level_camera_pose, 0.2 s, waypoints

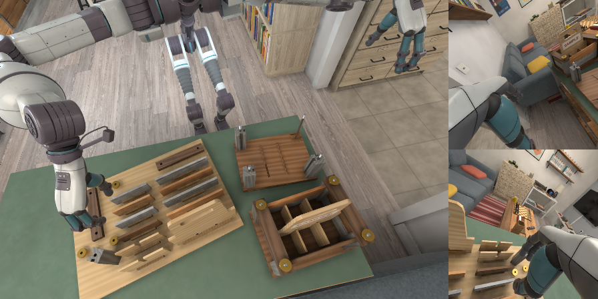R -375 556 162, -1 100 2, -14 1 -99, 53, tips 21 21 153, 33 95 154, 9 95 155. L 478 477 605, 1 100 0, -34 0 94, 119, tips 21 14 152, 30 -130 154, 6 -130 154. Camera 1523, -6 86 50, 100 7 0
R406639290499600502486501401053t500500500i500500500m500500500 L619619401501600500466500594119t500500500i500500500m500500500

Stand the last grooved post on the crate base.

R401643281499600501483501401054i500499500m500500499 L619619401500600500466500594119
